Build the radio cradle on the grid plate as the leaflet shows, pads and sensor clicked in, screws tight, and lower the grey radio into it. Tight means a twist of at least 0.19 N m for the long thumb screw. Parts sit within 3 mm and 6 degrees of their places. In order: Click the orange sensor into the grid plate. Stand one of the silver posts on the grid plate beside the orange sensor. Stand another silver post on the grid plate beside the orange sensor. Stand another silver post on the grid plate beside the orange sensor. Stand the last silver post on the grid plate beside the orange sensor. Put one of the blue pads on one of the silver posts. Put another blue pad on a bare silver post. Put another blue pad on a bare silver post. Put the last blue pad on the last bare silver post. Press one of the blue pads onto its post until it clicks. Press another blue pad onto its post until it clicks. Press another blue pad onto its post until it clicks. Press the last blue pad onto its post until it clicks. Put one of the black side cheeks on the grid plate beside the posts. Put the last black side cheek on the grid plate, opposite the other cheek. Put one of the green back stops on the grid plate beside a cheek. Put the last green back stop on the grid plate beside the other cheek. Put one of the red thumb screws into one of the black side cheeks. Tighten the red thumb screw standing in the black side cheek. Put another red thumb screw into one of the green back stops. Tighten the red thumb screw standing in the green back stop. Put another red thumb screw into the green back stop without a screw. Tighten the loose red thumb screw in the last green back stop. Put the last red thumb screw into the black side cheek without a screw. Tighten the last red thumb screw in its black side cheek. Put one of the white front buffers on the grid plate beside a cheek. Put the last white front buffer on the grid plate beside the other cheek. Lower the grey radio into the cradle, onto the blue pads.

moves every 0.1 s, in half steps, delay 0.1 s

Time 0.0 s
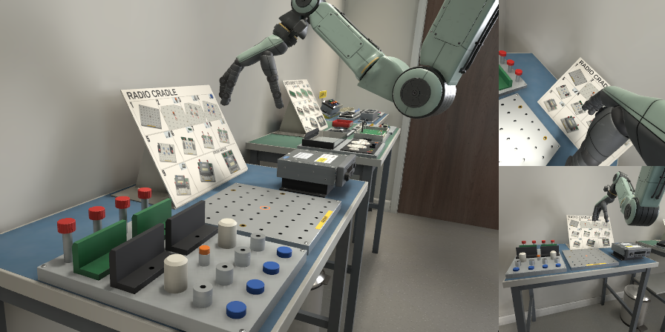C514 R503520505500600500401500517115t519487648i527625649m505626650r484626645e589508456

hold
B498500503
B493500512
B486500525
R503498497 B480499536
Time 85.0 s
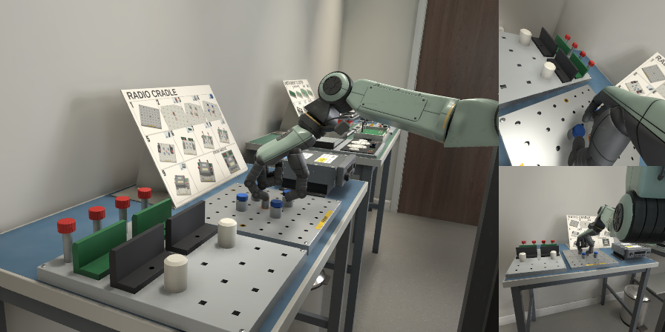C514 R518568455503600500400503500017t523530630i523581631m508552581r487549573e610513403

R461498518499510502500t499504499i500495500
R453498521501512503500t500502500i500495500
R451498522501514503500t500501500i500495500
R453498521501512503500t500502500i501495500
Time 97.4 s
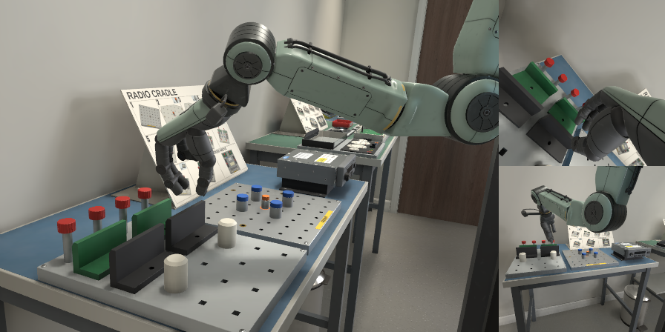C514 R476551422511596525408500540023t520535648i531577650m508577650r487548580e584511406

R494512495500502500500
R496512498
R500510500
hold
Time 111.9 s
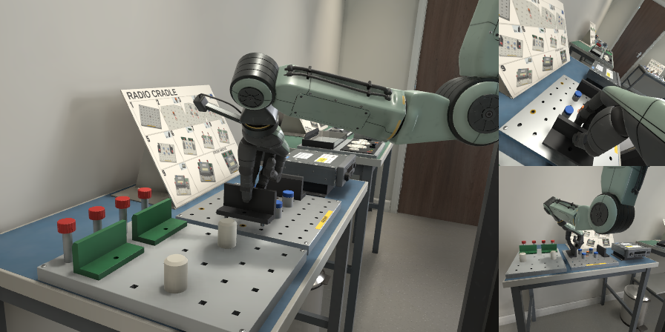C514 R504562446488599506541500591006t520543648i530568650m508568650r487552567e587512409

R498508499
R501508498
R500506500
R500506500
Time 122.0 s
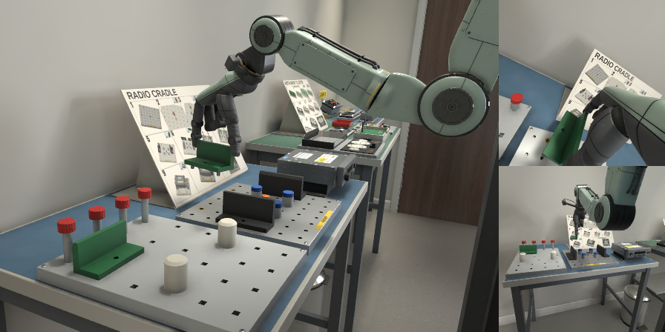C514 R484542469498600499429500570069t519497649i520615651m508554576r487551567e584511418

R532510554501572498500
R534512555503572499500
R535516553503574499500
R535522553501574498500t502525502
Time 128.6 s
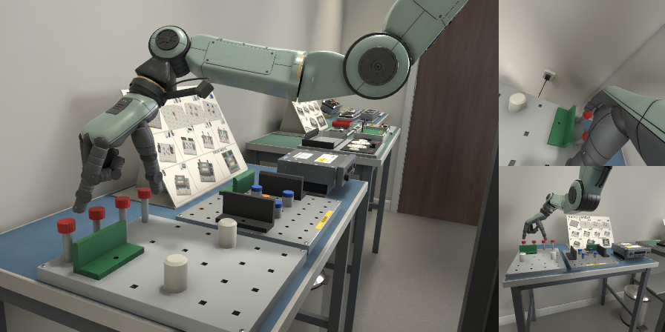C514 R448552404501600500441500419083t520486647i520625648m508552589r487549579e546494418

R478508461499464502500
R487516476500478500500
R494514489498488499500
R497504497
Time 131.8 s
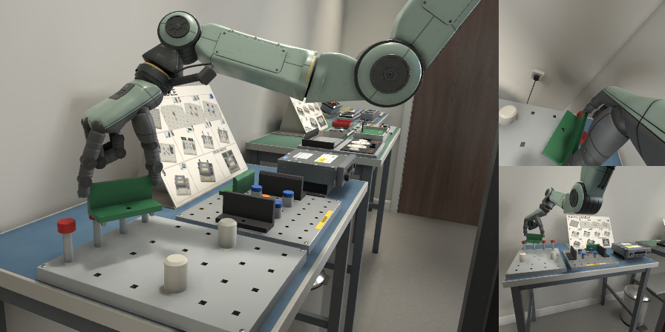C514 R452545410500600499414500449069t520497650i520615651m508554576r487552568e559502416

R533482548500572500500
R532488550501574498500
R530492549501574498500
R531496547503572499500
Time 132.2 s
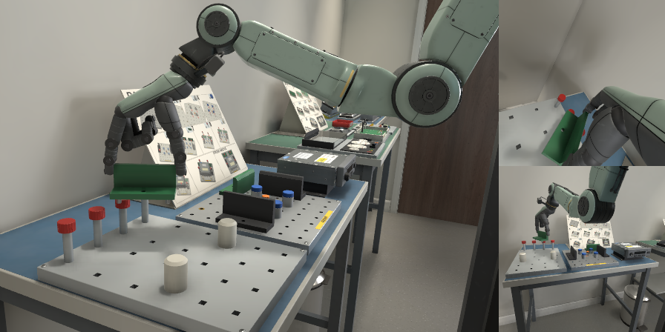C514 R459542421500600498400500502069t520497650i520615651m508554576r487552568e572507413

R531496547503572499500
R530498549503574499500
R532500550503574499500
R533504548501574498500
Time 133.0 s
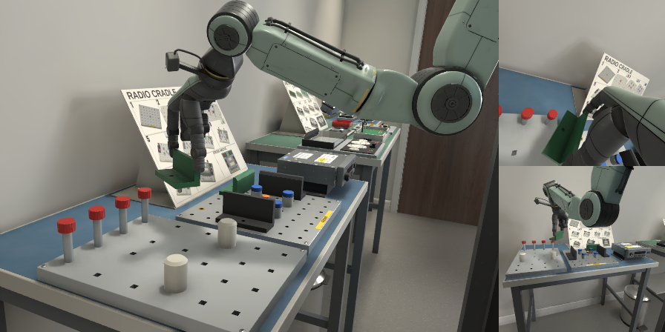C514 R473543442498600499459500591069t520497650i520615651m508554576r487552568e574508410

R531516547501574498500
R532524550501572498500
R531530547502572496500
R528540544502566496500
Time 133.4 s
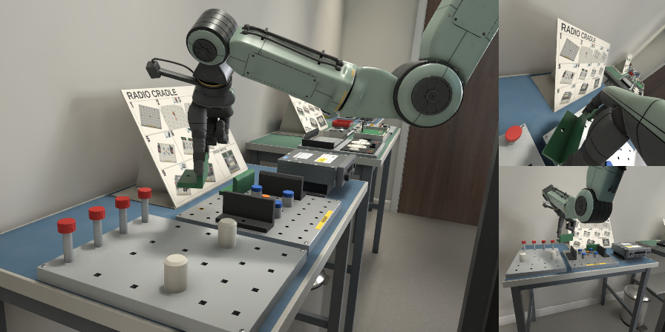C514 R480547452497600500507500600069t520497650i520615651m508554576r487552568e568506412

R525554538501556498500
R517556525501536498500
R508550510501516498500
R504532502
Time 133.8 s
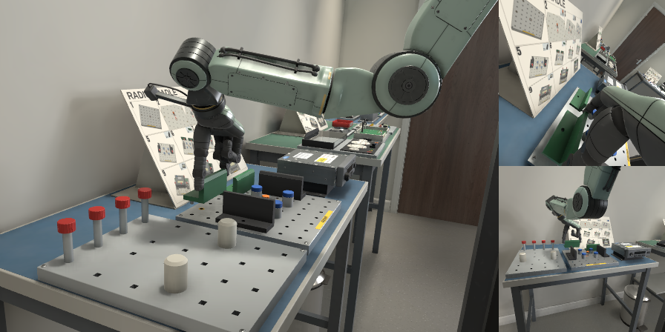C514 R484558459498600501541500591069t520497650i520615651m508554576r487552568e561503415

R500510500500502500500
hold
hold
hold
R500502500500498500500
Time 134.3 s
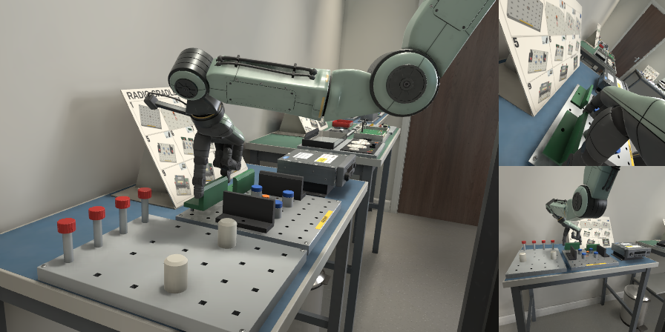C514 R484561459499600501543500590069t520497650i520615651m508554576r487552568e561503415

R500508500502494501500
R500510500
R500508500
R500506500
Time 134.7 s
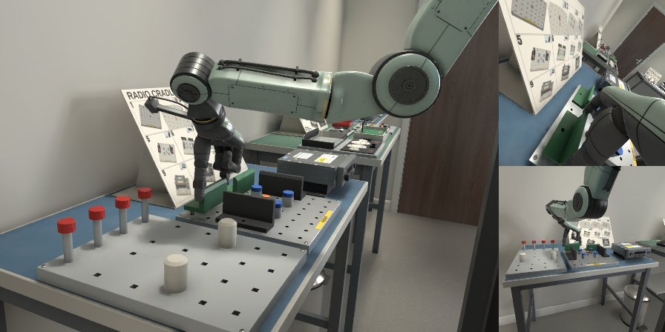C514 R484563459498600502540499591069t520497650i520615651m508554576r487552568e561503415

R500506500
R500506500
R500508500
R500508500
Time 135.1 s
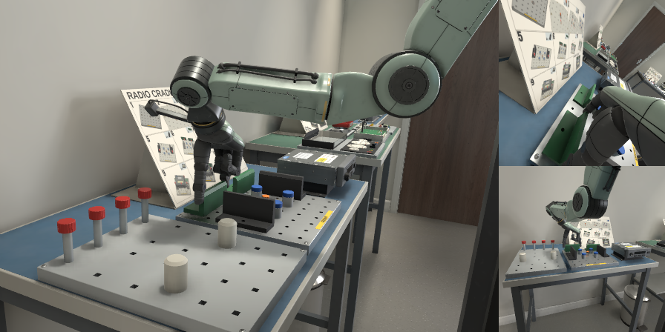C514 R484564459498600502540499591069t520497650i520615651m508554576r487552568e561503415

R500508500
R500506500
hold
hold
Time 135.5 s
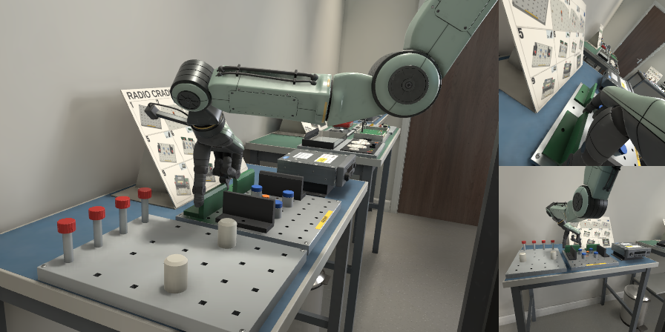C514 R484566459498600502540499591069t520497650i520615651m508554576r487552568e561503415

Rt500518502i501483502
Rt500505501i500495501
Rt500499500i500500501
Ri500500501
Rt500500501i500499500
Rt500500501i500499500
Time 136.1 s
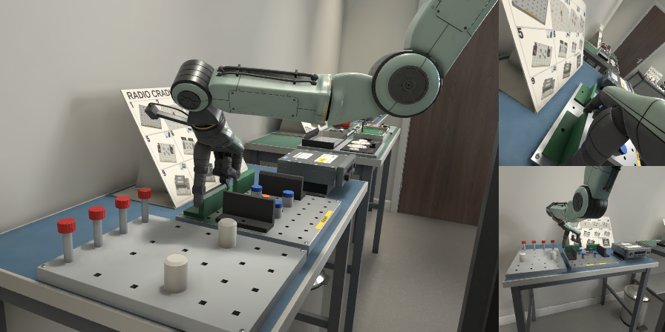C514 R484566459498600502540499591074t520494649i520618650m508554576r487552568e561503415

Rt500499500i500501500
R501498498t500497499i500506498m500499504r500498504
R501488498t500496499i500508498m500498508r500497507
R501478498t500496499i500509497m500498509r500497508
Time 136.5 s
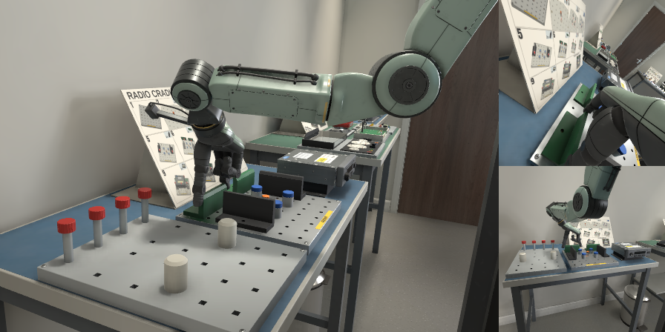C514 R484565459498600502540499591077t520490648i520619650m508553579r487550570e561503415

R501472498i500505498m500500507r500499507
R498470499t500507501i500494501m500500506r500500505
R496470498500498500500t500511501i500489502
R493470497500490500500t500512501i500488502m500500502
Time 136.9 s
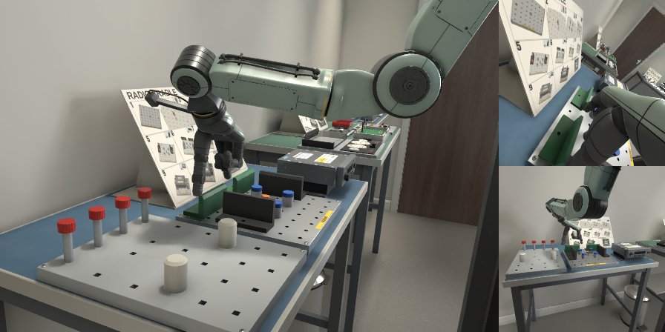C514 R484559459498600502540499592076t520492649i520621649m508552589r487548579e562503415

R488470492500482500500t500511500i500489501
R482472487500474500500t500510500i500489500
R478478486500468500500t500510500i500490500
R476484485498466499500t500511500i500490500
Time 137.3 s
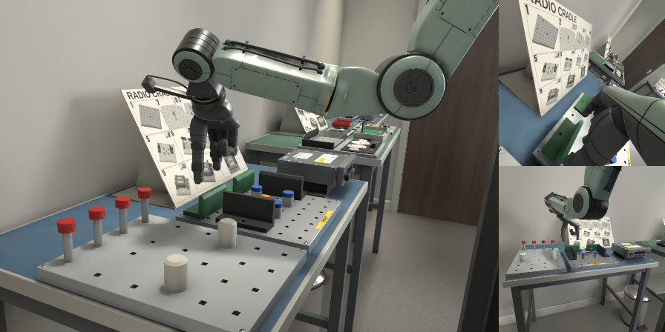C514 R481552457498600501525499597054t520506649i520606650m508552590r487549579e563504414

R473486483498464499500t500510500i500490500
R471488482500460500500t500509500i500490500
R473492483500460500500t500509500i500490500
R473494483500460500500t500509500i500490500
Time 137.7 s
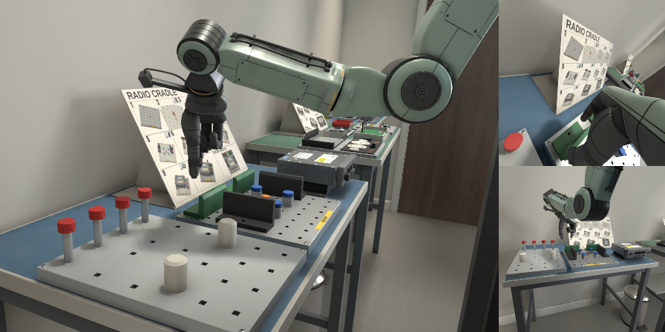C514 R475550453499600500496500600035t520518649i520593650m508552590r487549579e565505413

R473494483500460500500t500509500i500494500
R471494482499460502500t500503500i500495500
R471496482499462502500t500503500
R473498483500462500500t500503499i500494499m500500499
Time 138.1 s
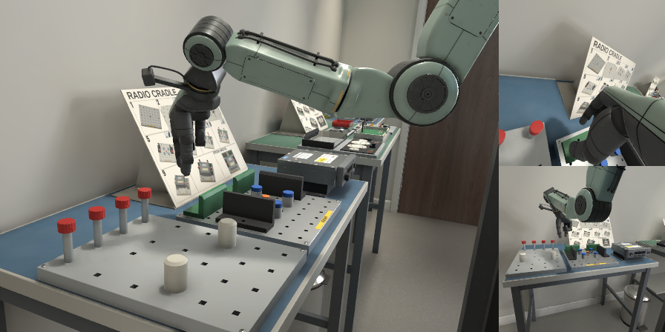C514 R468548449499600500466500594022t520527649i520584650m508552590r487549580e567506412

R473498483500460500500t500502500i500499500m500501500
R473500483499460502500
R473500483499460502500i500502500m500500501
R474500484500462500500
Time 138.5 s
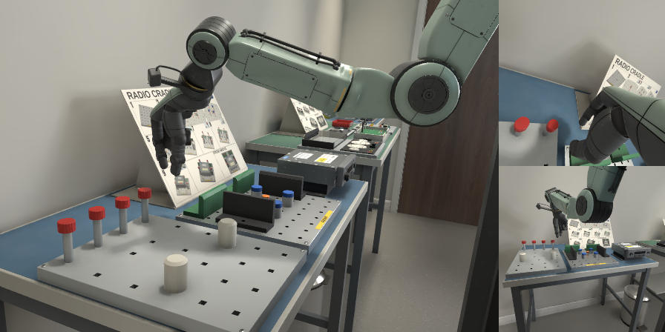C514 R462548445500600500439500579020t520529649i520583650m508553589r487549580e568506413

R474502484500462500500
R474502484499466502500
R478502486499470502500
R482502487500472500500
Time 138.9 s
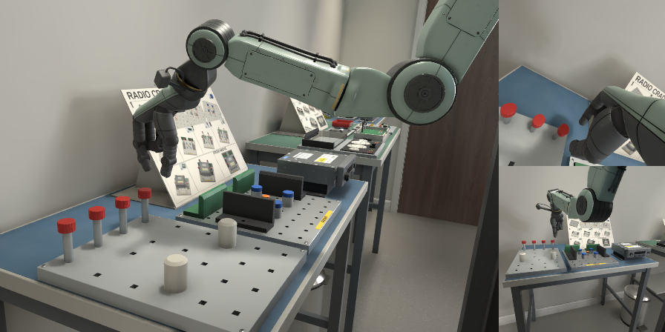C514 R456548442500600500420500560020t520529649i520583650m508552590r487549580e567506414

R483504490498476499500
R486504492497480501500
R488504492499484502500
R492510494500488500500
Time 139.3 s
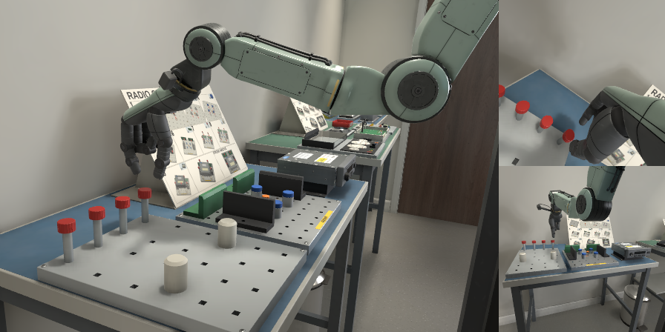C514 R452549439500600500410500543020t520529649i520583650m508552590r487549580e565505415

R496516498500494500500
R500514500
hold
hold
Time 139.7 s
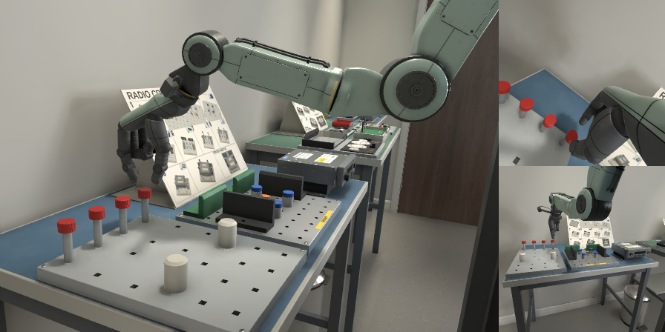C514 R452552439500600500409500541020t520529649i520583650m508552590r487549580e565505415

hold
R501518498
R501534498
R498536499
R498528499t500503500i500499500
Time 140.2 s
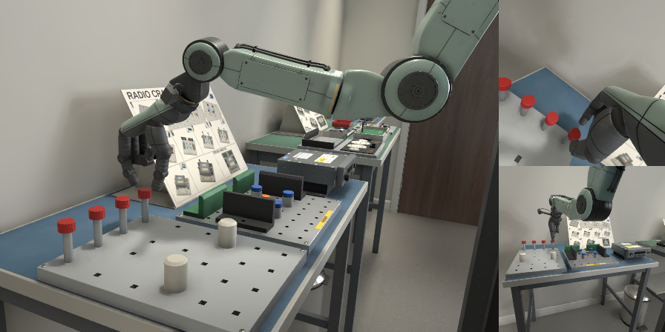C514 R452556439500600500409500541020t520529649i520583650m508552590r487549580e566505415

R500514500t499506500i500495500
Rt499506500
R500500500t500506500i500495500
Rt500505500i500495500
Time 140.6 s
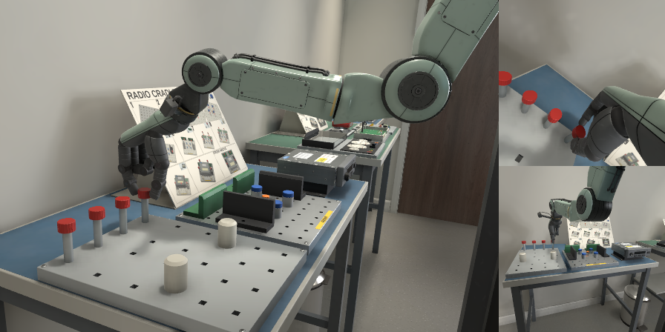C514 R452559439500600500409500541013t519534649i520579650m508552590r487549580e566505415

Rt500501500i500499500
Rt501507498i501493498m500500498r500500499
R500500500500502500500t501515496i502486496m500499496r500500496
Rt502520494i503482494
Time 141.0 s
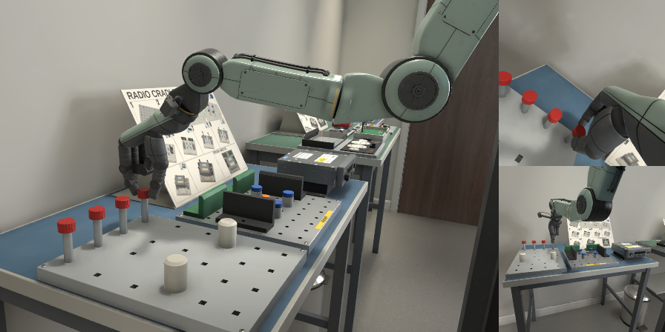C514 R452560439500600500409500541009t519536649i521577650m508552589r487549579e566505415

Rm500500496r500500496
Rt502520494i503481494m500500496r500500497
R500496500m500500496r500500497
R500478500m500500496r500501497
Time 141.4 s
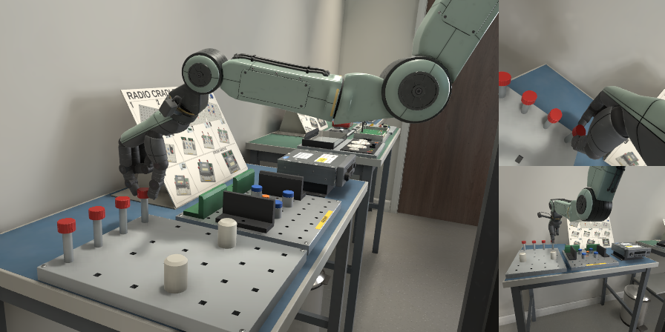C514 R452559439500600500409500542008t519537649i521576650m508552583r487549574e566505415

R502456501500498500500
R508434506500496500500m500500496r500501497
R518420513500494500500
R542414532500486500500m500501497r500501497
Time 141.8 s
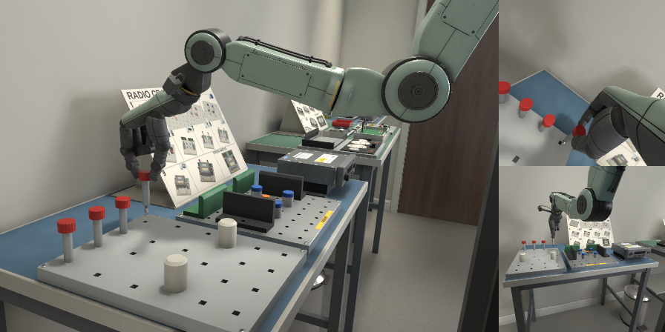C514 R453548440500600500408500540008t519537649i521576650m508552579r487550570e566505415

R566416552500476500500
R587432566498468499500
R600450576499462497500m500501499r500501499
R604466580501460498500
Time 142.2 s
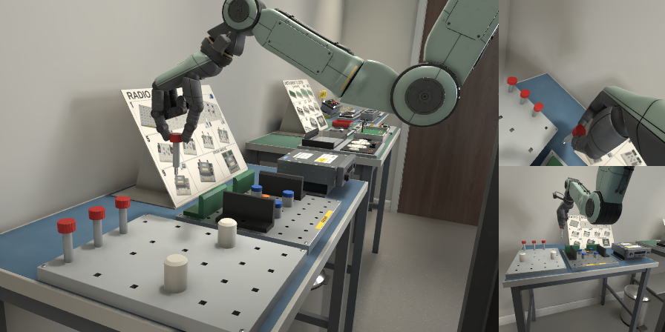C514 R469532451499600500402499521008t519537649i521576650m508553577r487551568e573507420

R606480581501460498500
R606492581499460497500
R604500580499460497500
R606508581499460497500
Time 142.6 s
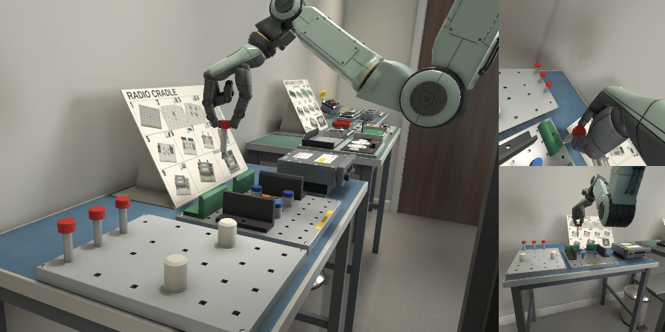C514 R492528469498600501400498491009t519537649i521576650m508554576r487552567e581509426

R608518582498460499500
R606534581500460500500
R600548576501462498500
R581564563499470497500
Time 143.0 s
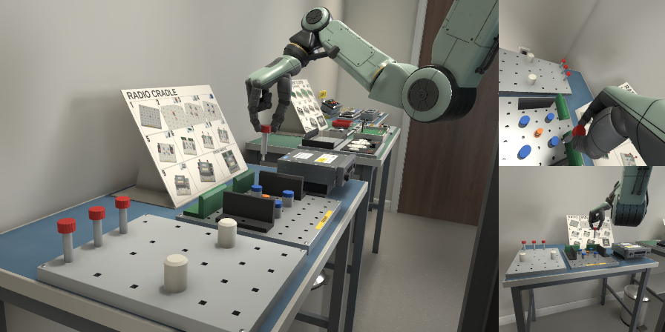C514 R517535488497600500409497458009t519537649i521576650m508554576r487552567e587507437

R560576547499478497500
R534574526501488498500
R513558510
R504534500502498496500
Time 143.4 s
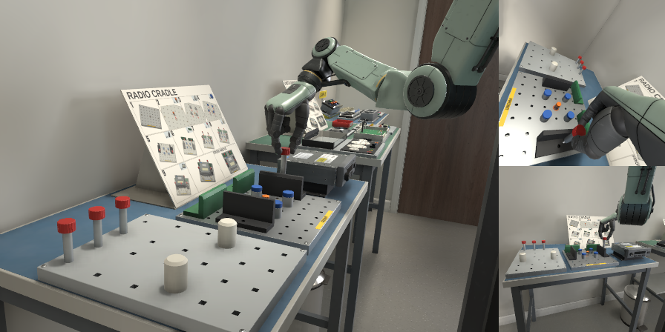C514 R525550495498600499414497449009t519537649i521576650m508554576r487552567e589507440

hold
hold
hold
hold
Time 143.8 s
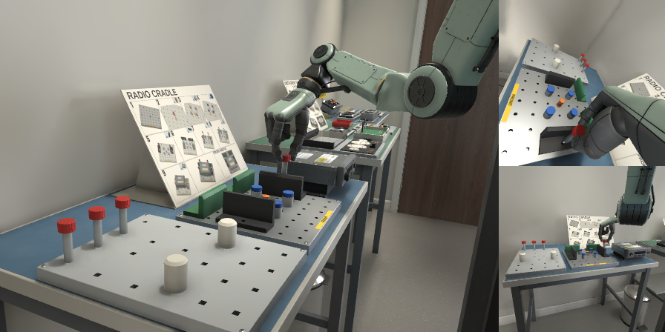C514 R526551495499600500414499449009t519537649i521576650m508554576r487552567e589507440

R500504500
R499508502
R499510502
R500508500
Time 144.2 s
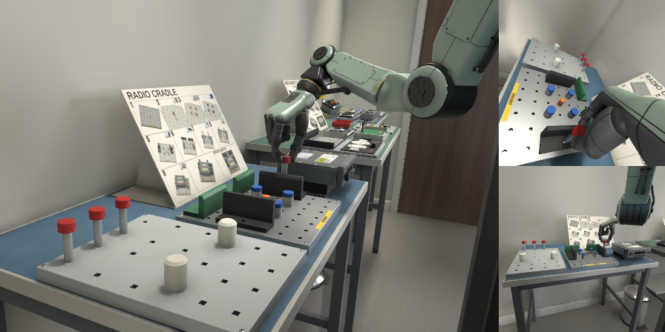C514 R525553495499600500414499449009t519537649i521576650m508554576r487552567e589507440

R500508500
R500506500
R500506500
R500508500
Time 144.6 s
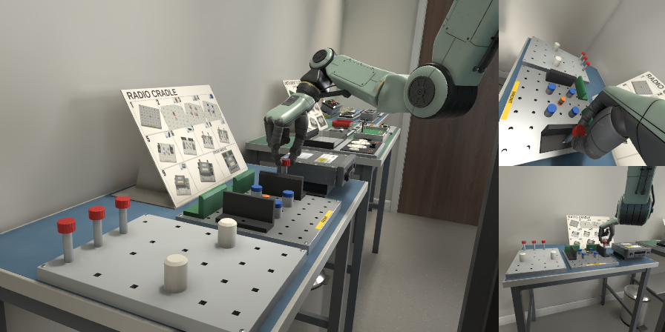C514 R525554495499600500414499449009t519537649i521576650m508554576r487552567e589507440

R501510498
R501510498
R500506500
R500502500
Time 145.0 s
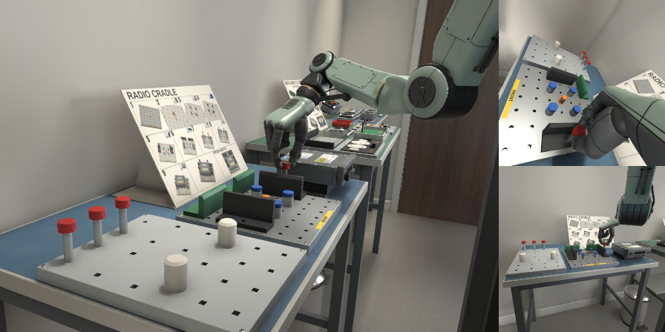C514 R525556495499600500414499449009t519537649i521576650m508554576r487552567e589507440

hold
hold
R500502500500514500500
R500502500500528500500
R501502498500544500500
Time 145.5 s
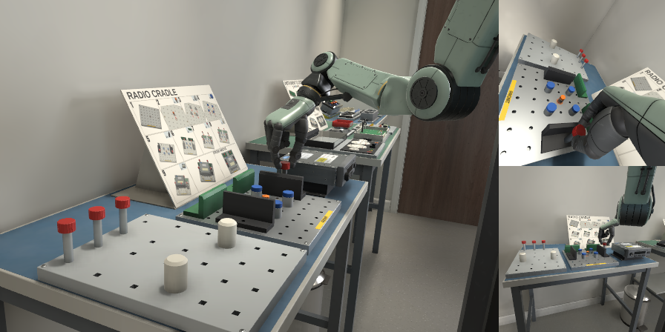C514 R525556495499600500411499455009t519537649i521576650m508554576r487552567e589507439

R500502500500558500500
R500502500502564501500
R500502500502564501500
R500502500502564501500
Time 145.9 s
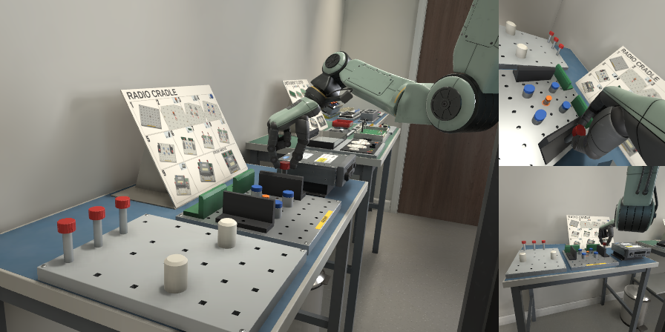C514 R525556495499600500400499502009t519537649i521576650m508554576r487552567e596511425

R500502500502564501500
R500502500500564500500
R500502500500564500500
R500502500502560501500
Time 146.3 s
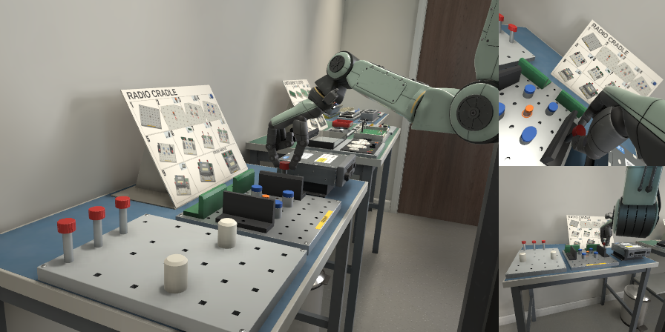C514 R525556495500600500413500549009t519537649i521576650m508554576r487552567e601513414

R500500500502556501500
R500500500502556501500
R500502500502556501500
R500500500502556501500
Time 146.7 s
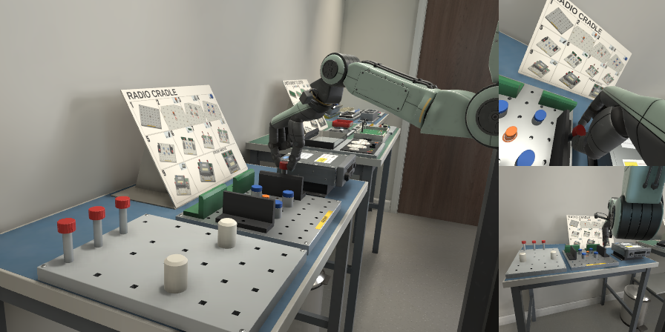C514 R525556495499600501437499577009t519537649i521576650m508554576r487552567e604513410

R499500502501556498500
R499502502501558498500
R499500502500560500500
R502500501500558500500
